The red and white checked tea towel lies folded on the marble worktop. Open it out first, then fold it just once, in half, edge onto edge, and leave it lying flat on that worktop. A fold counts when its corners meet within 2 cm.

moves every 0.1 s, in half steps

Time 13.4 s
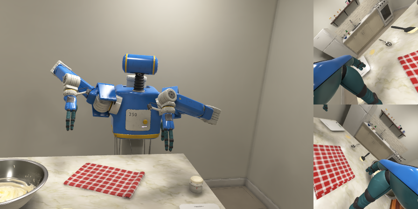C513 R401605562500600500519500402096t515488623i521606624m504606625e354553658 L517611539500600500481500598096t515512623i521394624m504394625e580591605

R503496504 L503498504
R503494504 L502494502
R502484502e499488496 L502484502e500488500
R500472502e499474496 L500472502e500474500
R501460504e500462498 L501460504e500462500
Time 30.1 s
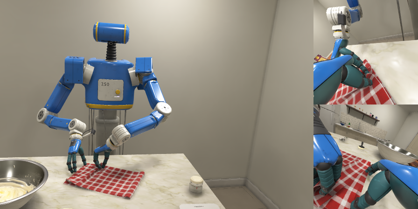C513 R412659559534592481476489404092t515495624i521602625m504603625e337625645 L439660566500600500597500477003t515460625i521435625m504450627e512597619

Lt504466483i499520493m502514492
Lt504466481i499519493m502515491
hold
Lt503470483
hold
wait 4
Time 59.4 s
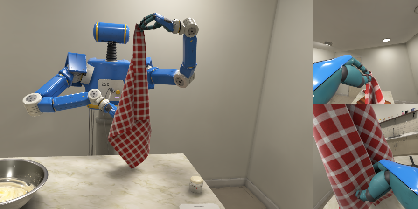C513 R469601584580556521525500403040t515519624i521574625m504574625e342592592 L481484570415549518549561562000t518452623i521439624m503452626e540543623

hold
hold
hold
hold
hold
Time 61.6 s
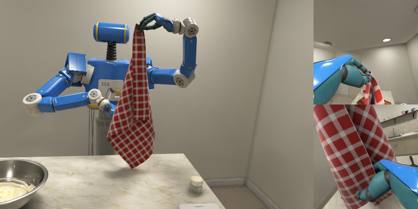C513 R469601584580556521525500403040t515519624i521574625m504574625e342592592 L481484570415549518549561562000t518452623i521439624m503452626e540543623

hold
hold
hold
hold
hold
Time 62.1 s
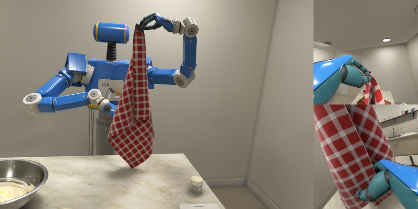C513 R469601584580556521525500403040t515519624i521574625m504574625e342592592 L481484570415549518549561562000t518452623i521439624m503452626e540543623

R494510501t500503500i500498500m500499500
R491524497500498500500t500508499i500496499m500497499
R487538496t500504500i500498500m500498500
R485542494498498500500t500509498i500495499m500497499
R485548494500498502500t500501500i500499500m500499500
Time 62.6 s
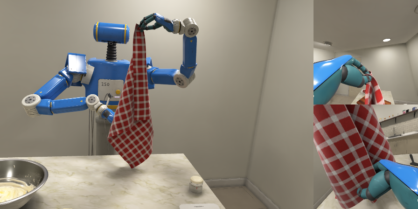C513 R466610582579557522527500404029t515527624i521570625m504571625e339594596 L481484570415549518549561562000t518452623i521439624m503452626e540543623

R485546494500496502500t500498500i500501500
R487538496i500501501m500499501e485502510
R489528496
R494514499m500499500
hold
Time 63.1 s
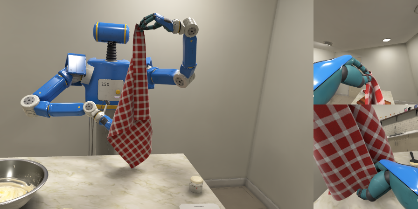C513 R464618581579557523528500404032t515524624i521570626m504570625e336596599 L481484570415549518549561562000t518452623i521439624m503452626e540543623

hold
Rt500504501i500494500m500495500
hold
Rt500504500i500494500m500495500
Rt500506500i500494500m500495500
Ri500494500m500495500
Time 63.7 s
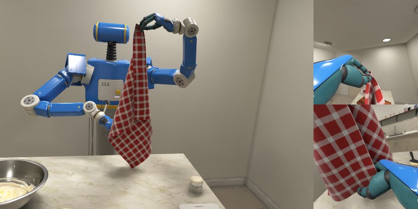C513 R464618581579557523528500404021t515528625i521563626m504564625e336596599 L481484570415549518549561562000t518452623i521439624m503452626e540543623

Rt500505500i500494500m500495500
Rt500505500i500493500m500495500
Rt500505500i500493500m500495500
Rt500505500i500493500m500495500
Rt500505500i500493499m500495500
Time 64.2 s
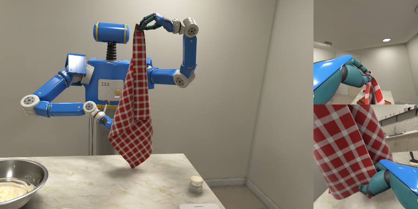C513 R464618581579557523528500404006t516535625i521554626m504557625e336596599 L481484570415549518549561562000t518452623i521439624m503452626e540543623

Rt500505500i500493498m500495500
Rt499506500m500495500
Rt500508500m500495500
Rt500504499i500498500m500495500
Rt502517494i499490496m500495497
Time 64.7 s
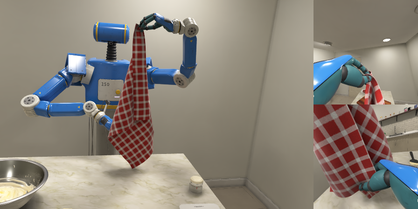C513 R464618581579557523528500404000t515538626i521551626m504551626e336596599 L481484570415549518549561562000t518452623i521439624m503452626e540543623

Rt503530487i497480491m500491495
Rt505540480i496475487m501489493
Rt505539480
hold
Rt504538481
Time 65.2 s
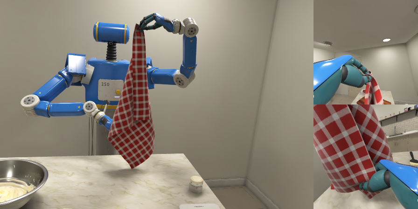C513 R464618581579557523528500404000t515541625i522548625m502547624e336596599 L481484570415549518549561562000t518452623i521439624m503452626e540543623

R502498502
hold
Ri496476487
hold
hold
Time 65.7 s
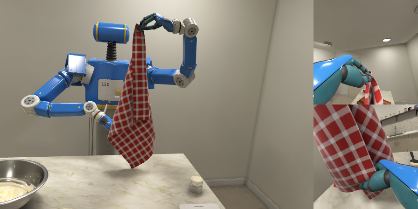C513 R465618581579557523528500404000t515541625i522549625m502547624e336596598 L481484570415549518549561562000t518452623i521439624m503452626e540543623

hold
hold
R483490497498502502500 L505502507507494495500
R466482491495504507500 L512508512513488490500
R449474488494504511500 L517516519518482485500
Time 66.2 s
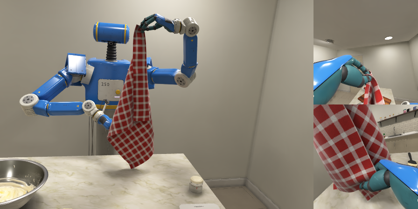C513 R461617579578560521527499404000t515541625i522549625m502547624e334594599 L482486571416552517548556567000t518452623i521439624m503452626e542542625

R441468487494504513500 L520520523523478482500
R432462483492506515500e451426496 L525524526525476480500
R428460483493506517500 L527528526525474480500
R426458482495504517500 L529532528525474482500
R429458485497502517500 L529534528525476482500
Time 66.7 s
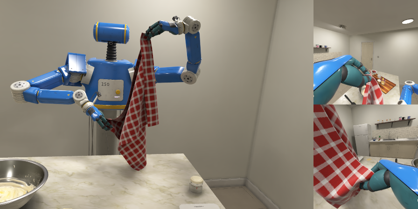C513 R444608575569571514523497403000t515542625i522550625m502547624e321576599 L489494576422562512539532587000t518452622i521439624m503453626e551539638

R429456487497500519500 L529536530521478482500
R429452489497498521500 L528540532519478481500
R425448488497498521500 L530548536519476481500
R423446490498496523500 L531552540519476479500
R422442493500494524500 L531556542518478477500
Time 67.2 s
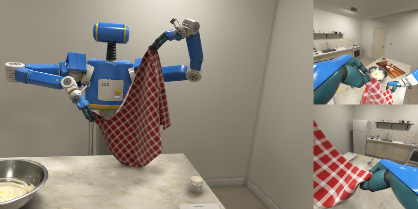C513 R426598571557581513524498403000t515542625i522550626m502547624e310550608 L497505583430571509524512596000t518452622i521439624m503453625e558537654

R424440492500492524500 L531558544518480477500e515484568
R428442492502492522500 L529558542518482477500
R432442495501492520500 L527556542517484477500m502512493
R441444498503490516500i496474486 L523552541511490480500
R447446500502490514500 L521550539509494482500
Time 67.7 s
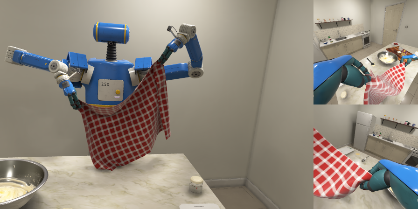C513 R407584569539591516530504405000t515543625i522550626m502547624e304532623 L505521594445583510508493599000t518452622i521439624m503453625e561534672

R454450505504492510500 L517546540508498485500
R460450513503492508500 L515544540506500487500
R463452520503490508500 L515542542504502487500
R465452524503490508500 L511538543502502488500
R464450530503492506500 L509538545502502488500e432390617
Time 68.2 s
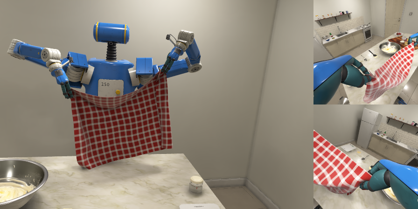C513 R395570572529593521538509408000t515543625i522550626m502547624e303524634 L511535604456589514505487599000t518452622i521439624m504453625e557525693

R461448537505490505500 L508540547502502489500e425402599
R460450541505490505500 L508536549500500490500e438442579
R462452541503490506500 L507538545502500489500e452468556
R468454540503490506500 L509536541502500489500e467486544
R474458539505490505500e498498537 L510532537503502491500e479500536
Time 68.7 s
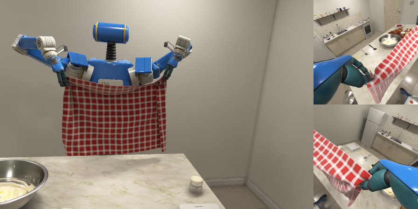C513 R386559582524594526544513411000t515543625i522550626m502548624e303519648 L513545615464592516505485599000t518452622i521439624m504454625e542510713

R480464538505492503500 L507528533503502493500e490508528
R485470533503494504500 L505522528501502494500e496514523
R488478524502496502500 L502514522e499514518
R492486515502496502500 L501506516502500498500e502512510
R495492509t505536481 L499502508502500498500e503506504
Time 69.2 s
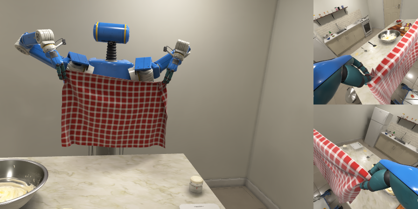C513 R381551590520594529549516415000t515543625i522550626m502548624e303518655 L514551622469594517505484599000t518452622i521439624m504454625e541512719

L500500502
hold
hold
hold
hold
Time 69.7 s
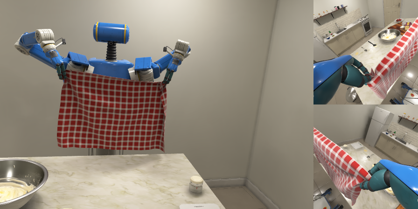C513 R381551590519593530550517415000t515543625i522550626m502548624e303518655 L514551622470594517505483598000t518452622i521439624m504454625e541513719

hold
hold
L500498502
hold
hold
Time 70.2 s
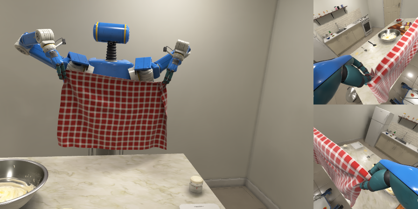C513 R381551590519593530550517415000t515543625i522550626m502548624e303518655 L514551622470594517505483598000t518452622i521439624m504454625e541513719

hold
hold
hold
hold
hold
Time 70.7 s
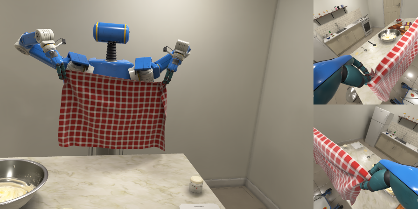C513 R381551590519593530550517415000t515543625i522550626m502548624e303518655 L514551622470594517505483598000t518452622i521439624m504454625e541513719

hold
hold
hold
hold
hold
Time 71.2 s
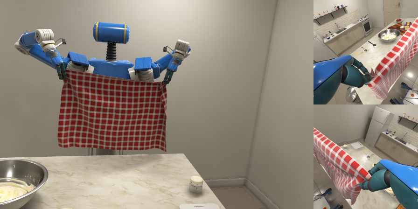C513 R381551590519593530550517415000t515543625i522550626m502548624e303518655 L514551622470594517505483598000t518452622i521439624m504454625e541513719

hold
hold
hold
hold
hold
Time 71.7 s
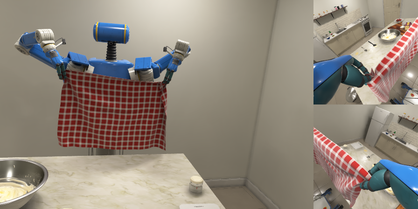C513 R381551590519593530550517415000t515543625i522550626m502548624e303518655 L514551622470594517505483598000t518452622i521439624m504454625e541513719

hold
hold
hold
hold
hold
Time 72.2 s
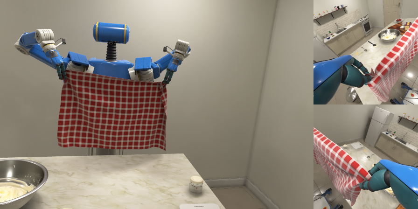C513 R381551590519593530550517415000t515543625i522550626m502548624e303518655 L514551622470594517505483598000t518452622i521439624m504454625e541513719

hold
hold
hold
hold
hold
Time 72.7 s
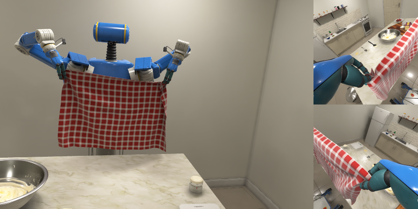C513 R381551590519593530550517415000t515543625i522550626m502548624e303518655 L514551622470594517505483598000t518452622i521439624m504454625e541513719

hold
hold
hold
hold
hold
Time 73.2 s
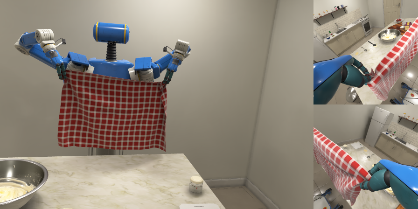C513 R381551590519593530550517415000t515543625i522550626m502548624e303518655 L514551622470594517505483598000t518452622i521439624m504454625e541513719

hold
hold
hold
hold
R501510496500502500500 L501502496500498500500
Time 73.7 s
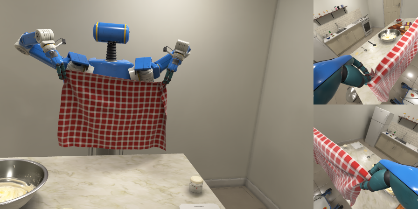C513 R381551590519593530550517415000t515543625i522550626m502548624e303518655 L514551622470594517505483598000t518452622i521439624m504454625e541513719

R502526489 L504510487500496500500
R505540479500504502500 L506518477502496498500
R508544472500506502500 L509524470502494498500
R509548466501508504500 L508530464501494496500
R508546464499508506500 L510532460501492494500
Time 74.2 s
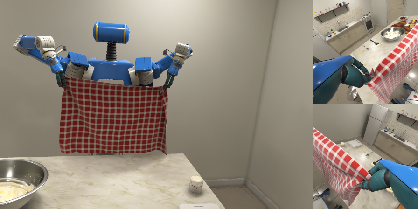C513 R382560585519594530546518413000t515543625i522550626m502548624e303519649 L516556617470594517501482598000t518452622i521439624m504454625e545514713

R511544458496508511500 L511534454501492492500
R515542453494508515500 L512538447502492489500
R517542444493508521500 L513546441502492486500
R520544438492506526500 L515552433501492484500
R522548436490506526500 L515556431501492482500
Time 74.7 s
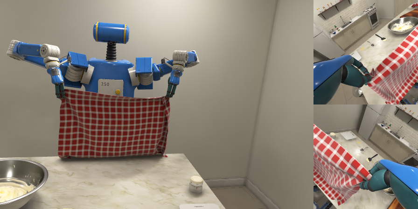C513 R385572572509596525538520410000t515543625i522550626m502548624e304528627 L519567603478596517493481598000t518452622i521439624m504454625e557525694

R522552436488506528500 L515558429503492481500
R520558438488506528500e543548404 L515562431503492481500
R518564438489506530500e550548409 L513568431503492479500
R518572436489506532500e560548411 L513576431503494479500
R519578432489504532500 L514582427502494477500
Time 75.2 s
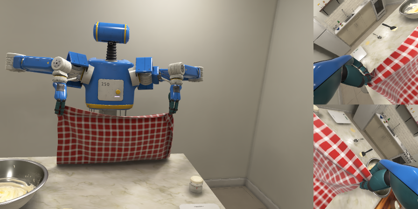C513 R390590552482597517526521406000t515543625i522550626m502548624e315541602 L524587582494598520482479596000t518452622i521439624m504454625e563545669

R521584432489504532500 L516586424505496479500
R521586432491502532500 L516588424505496479500e478552416
R521588432493500530500 L516590426503498481500e473546421
R522586434492498528500 L515588429501500484500
R524588435494498525500 L515592429501502484500
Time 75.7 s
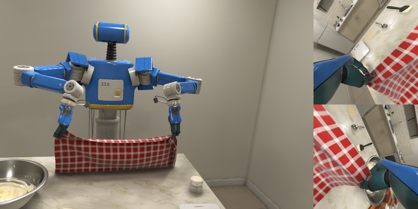C513 R395611535460591511519521404000t515543625i522550626m502548624e334555585 L528608563508597524475479595000t518452622i521439624m504454625e557559648

R526590437494498523500 L517592428502502486500
R526590437493498521500 L517592430502502486500
R527590439495496519500e587546476 L517592432502502488500
R523582442496496515500e582540483 L516586437500502490500
R517570444495498509500 L517574441499502492500
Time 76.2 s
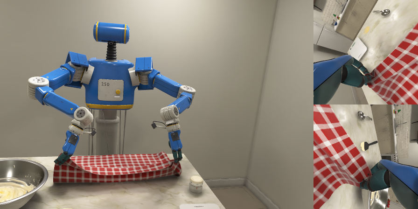C513 R403636516442581507517521404000t515543625i522550626m502548624e356567577 L533635543520594527474479594000t518452622i521439624m504454625e545572632

R512562447495498505500 L513562445495502495500
R506554450 L514554449491504495500
R502548453496498501500 L513548455485504494500
R501542455494498501500 L513544457483504495500
R501536459 L512538462483502495500
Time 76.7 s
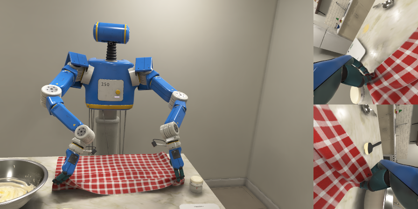C513 R405651503439579504517518403000t515543625i522550626m502548624e372576577 L536650529524595519475487596000t518451622i521439624m504454625e534580624

R500530464496498499500 L513530466487502496500
R499524468 L511524468
R497518470 L507518470
R497514472 L506512473
R498512476 L506510477498500498500
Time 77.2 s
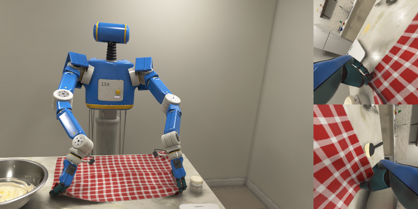C513 R406657494440580503518517403000t515543625i522550626m502548624e386581579 L539657519526596514476493597000t518451622i521439624m504454625e522583616

R499508484 L505508483
R499502492 L502504489
hold
L498498502
R495496505
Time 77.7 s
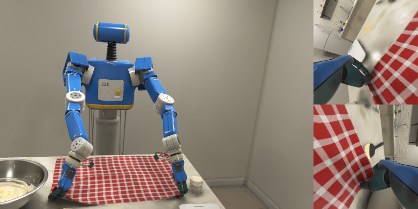C513 R406659490440580502518516403000t515543625i522550626m502548624e399582583 L540659516526596513476493597000t518451622i521438624m504455624e514583612

hold
hold
hold
hold
R495494507
hold
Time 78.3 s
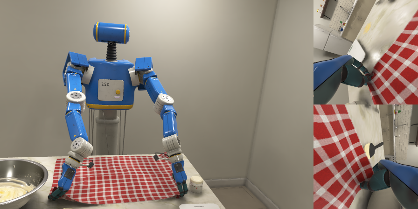C513 R406659490440580502518516403000t515543625i522550626m502548624e399583583 L540659516526596513476494597000t518451622i521438624m504455624e514583612

R495494507
hold
hold
hold
Ri496475487 L497478505496494501500
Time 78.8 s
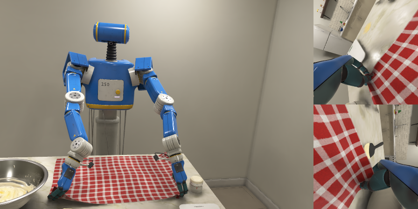C513 R406659490440580502518516403000t515543625i522550626m502548624e398582583 L540659516526596513475494597000t518451622i521438624m504455624e514583612

R497494507498498500500t503523489i498484492m502497497 L495460505492486503500
R497492507496498501500t501499497i500504498m502511500 L495448505488484502500
R497492505494498499500t501483500i501516500m501516501 L495446505486484502500t501474485e541482518
R499494504493498497500t502478500i502519500m501517501 L493456505486490500500t500485492i500512496m501501498
R499494504491498497500t501479501i500518500m501516501 L492468503488494500500t498508500i500500499m500486501
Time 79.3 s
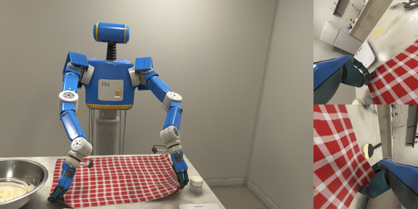C513 R406659490440580498520512403023t515528624i522567626m504565625e390582581 L539648516524597505464504593000t519451622i521438624m504454624e526579617

R500494502489498498500t500491500i500508500m501509500 L492480503492498499500t496524502i500492501m500478502
R502494500489496498500t500498500i500501500m500504500 L494486501494500499500t495528503i500491501m500474502
R506492497489496498500t500501500 L492490499493502497500t496524502i500492501m500482500
R508486497488496498500t500501500 L492490499493500497500t499509500i500497500m500493499
R513480496485496496500 L492488501494500499500t500501500m500499500
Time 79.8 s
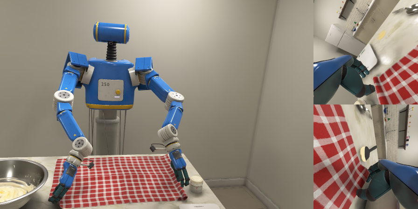C513 R408657488442580487523501403033t515523624i521570626m504571625e385582580 L537645515525597499464510593035t515478624i521429625m504428625e529579619

R515474495485494496500t500498500i500502500m500502500e489486494 L494486501t501501500i500498500m500499500
R516468499487496496500t500498500 L494484501496502501500t500501500
R517464505489496496500t500494500i500506500m500506500 L492478501t500505500i500494500m500495500
R518454513491496495500 L491468510498506500500t500505500m500495500
R522444521491496495500t500495500i500505500m500505500 L488458514500508502500t500506500i500495500m500495500
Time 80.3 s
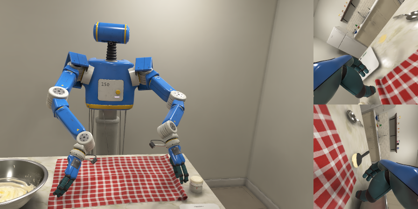C513 R413648488446580476527490404044t515518624i521576626m504577625e378577577 L536640516525597496467512594044t515482624i521424625m504424625e532578621

R516446526493498493500t500494500i500506500m500506500 L489460522500508502500t500507500i500494500m500494500
R509456531497498492500t500495500 L490466528499510504500
R495472545502500489500 L489482544499510506500
R482482566506500487500e432480503 L487494559502510510500e546490545
R469488586509500482500e411480511 L484504576502508512500
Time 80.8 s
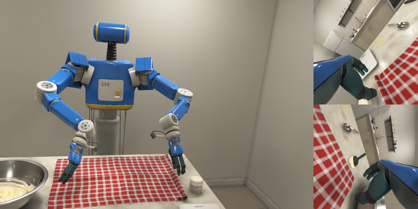C513 R413640500454585476527487405054t515512624i522581626m504582625e364571577 L533636526519598494474510596055t515488624i521418625m504419625e542575630

R461492598511500478500e398484521 L482508588502508514500
R458496592512500474500e405490526 L480512590504506513500
R460502577514500473500e414492530 L483514584504502512500
R460516563518500471500e424496533 L485528580504500512500
R458534553519500468500 L488540577506500513500
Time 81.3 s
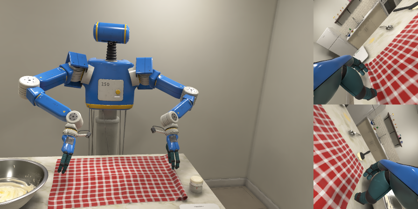C513 R404642521476596486525492403054t515512624i522581626m504582625e340568584 L528641548508600496476505597055t515488624i521418625m504419625e553575646

R459542545519500467500 L490546573506500511500
R460546541519500468500 L491546566504500512500
R467540532516502473500 L491542554504500510500
R473534523511502480500 L495532541503500506500
R485518510506500489500 L498518523
